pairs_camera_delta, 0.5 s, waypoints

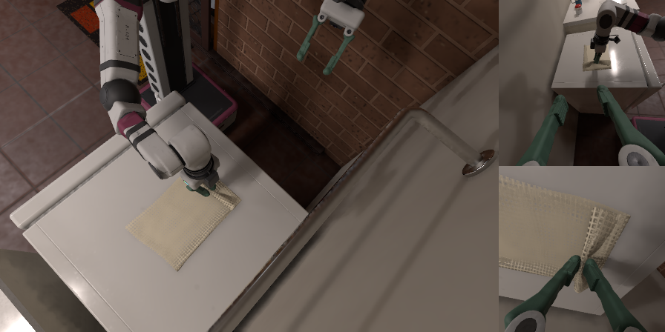R -109 57 794, 3 47 88, 65 -68 34, 7. L 145 -231 670, -46 84 30, -87 -49 5, 50. Camera 1669, 13 -33 -93

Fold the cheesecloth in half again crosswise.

R: position x=-5 y=+6 z=-3 grip=-1 | L: position x=+0 y=+0 z=+0
